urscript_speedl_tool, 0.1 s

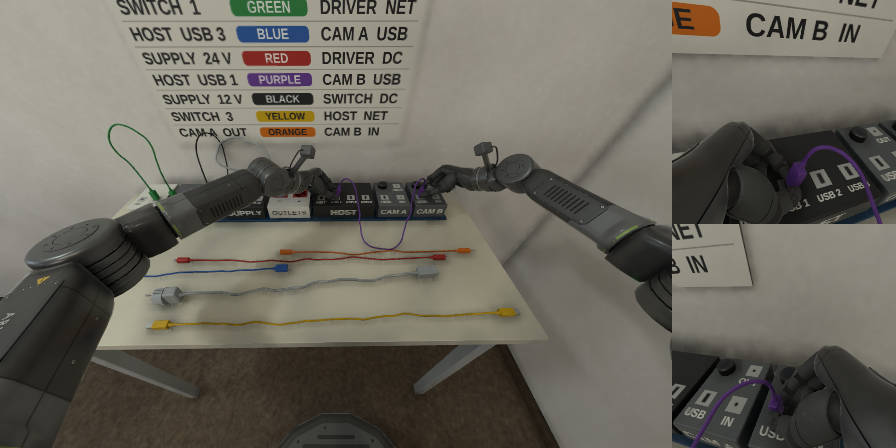R 258 393 536, -67 74 5, 3 -4 100, 3, tips 17 35 124, 16 60 126, 7 45 62, -10 43 56, -22 42 51. L -5 401 532, 69 72 1, 0 2 -100, 3, tips 18 -35 124, 16 -61 125, 7 -45 62, -10 -43 56, -22 -42 51. Base. Head 0 35. Camera 466, 0 70 71, 100 0 0

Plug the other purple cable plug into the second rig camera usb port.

speedl(in_tool([0.011, 0.003, -0.013, 0.00, 0.00, 0.00]), a=5) # right
rq_move(255) # right
set_thumb([0.000, 0.000, 0.000]) # right
set_index([0.000, 0.000, 0.000]) # right
set_middle([0.000, 0.000, 0.000]) # right
set_ring([0.000, 0.000, 0.000]) # right
set_little([0.000, 0.000, 0.000]) # right
speedl(in_tool([0.013, -0.003, -0.012, 0.00, 0.00, 0.00]), a=5) # left
rq_move(255) # left
set_thumb([0.000, 0.120, 0.040]) # left
set_index([-0.020, -0.120, 0.040]) # left
set_middle([0.000, 0.000, 0.000]) # left
set_ring([0.000, 0.000, 0.000]) # left
set_little([0.000, 0.000, 0.000]) # left
set_base([0.000, 0.000, 0.00])
set_head([0.00, 0.00])
